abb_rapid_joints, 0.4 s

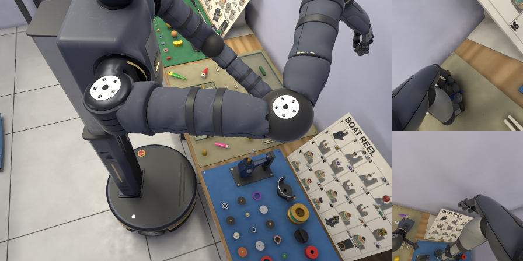R joints 101 16 -73 85 -115 97 -115, 592 -9 1304, 0 0 -100, 100 0 0, 96, tips 15 -12 123, 21 106 124, 4 106 125, -13 107 122, -28 104 102. L joints 42 7 -65 46 6 -43 62, 645 76 763, 4 0 -100, -100 -6 -4, 0, tips 18 -37 106, 19 -55 108, 7 -44 64, -10 -41 57, -21 -41 52. Torso joints 818. Base. Camera 225 -563 1764, 2 53 -85, 100 1 3
T_ROB_R: MoveAbsJ [101.4,15.6,-73.1,85.4,-115.5,96.8,-115.4], vmax, fine, tool0;
T_ROB_R: g_MoveTo 96.0;
T_ROB_R: Set_thumb [15.0,-12.0,123.1];
T_ROB_R: Set_index [21.1,105.6,124.2];
T_ROB_R: Set_middle [4.0,106.2,125.3];
T_ROB_R: Set_ring [-12.5,106.7,121.6];
T_ROB_R: Set_little [-28.2,104.4,102.2];
T_ROB_L: MoveAbsJ [42.0,6.7,-64.6,46.0,6.3,-43.0,62.4], vmax, fine, tool0;
T_ROB_L: g_MoveTo 0.0;
T_ROB_L: Set_thumb [17.9,-37.1,105.6];
T_ROB_L: Set_index [19.0,-55.2,108.1];
T_ROB_L: Set_middle [6.5,-43.8,63.7];
T_ROB_L: Set_ring [-10.1,-40.7,57.1];
T_ROB_L: Set_little [-21.4,-40.9,51.7];
Set_torso [817.8];
Set_base [0.0,0.0,0.0];

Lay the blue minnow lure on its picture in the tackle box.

T_ROB_R: MoveAbsJ [101.3,15.6,-73.1,85.5,-115.5,96.7,-115.3], vmax, fine, tool0;
T_ROB_L: MoveAbsJ [42.8,8.9,-66.3,50.7,8.0,-46.0,63.1], vmax, fine, tool0;
T_ROB_L: g_MoveTo 0.3;
T_ROB_L: Set_thumb [18.6,-40.7,104.3];
T_ROB_L: Set_index [19.8,-50.1,105.0];
T_ROB_L: Set_middle [6.5,-44.6,63.4];
T_ROB_L: Set_ring [-10.1,-42.7,56.1];
T_ROB_L: Set_little [-21.4,-41.9,50.7];
Set_torso [818.8];
Set_base [0.0,0.1,0.0];
